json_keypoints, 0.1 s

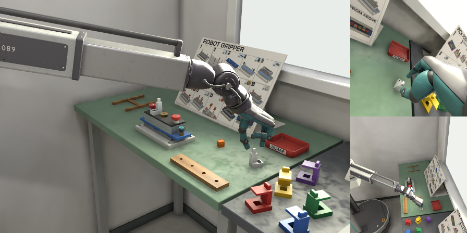R 621 -557 72, 0 0 -100, 77 -64 0, 13, tips 15 25 122, 15 70 123, 6 36 87, -9 31 79, -18 32 70. Base. Camera -257 -904 529, 76 54 -38, 58 -82 0
{"arm": {"points": [621.2, -556.9, 192.4, 608.7, -546.1, 72.4, 634.0, -567.3, 72.3], "thumb": [15.1, 25.3, 122.3], "index": [15.4, 70.4, 122.8], "middle": [6.2, 36.3, 86.5], "ring": [-8.6, 31.1, 78.6], "little": [-17.7, 32.2, 70.1]}, "base": [0.0, 0.0, 0.000]}

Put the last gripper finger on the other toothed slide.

{"arm": {"points": [620.2, -556.9, 171.3, 608.1, -546.5, 51.2, 633.4, -567.8, 51.3], "thumb": [14.9, 24.8, 122.3], "index": [15.0, 71.0, 123.2], "middle": [6.3, 36.1, 86.1], "ring": [-8.6, 31.0, 77.9], "little": [-17.6, 32.5, 70.2]}}
